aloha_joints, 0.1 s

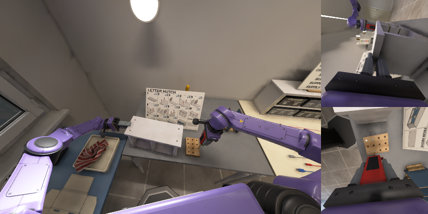R joints 107 90 61 137 52 96 -54, 348 -307 190, 2 2 -100, 95 -30 1, 46. L joints 77 28 50 49 61 -108 -7, 531 119 164, -24 -97 0, 0 0 -100, 16. Torso joints 840. Base. Head -10 48. Camera 127 -14 755, 66 -12 -74, -17 -98 0
[1.340, 0.492, 0.873, 0.851, 1.061, -1.888, -0.124, 0.17, 1.868, 1.565, 1.065, 2.389, 0.907, 1.679, -0.937, 0.49, 0.840, 0.000, 0.000, 0.000, -0.176, 0.839]

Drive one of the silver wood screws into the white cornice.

[1.336, 0.488, 0.873, 0.843, 1.062, -1.893, -0.120, 0.00, 1.866, 1.560, 1.064, 2.385, 0.911, 1.678, -0.936, 0.38, 0.840, 0.000, 0.000, 0.000, -0.175, 0.839]
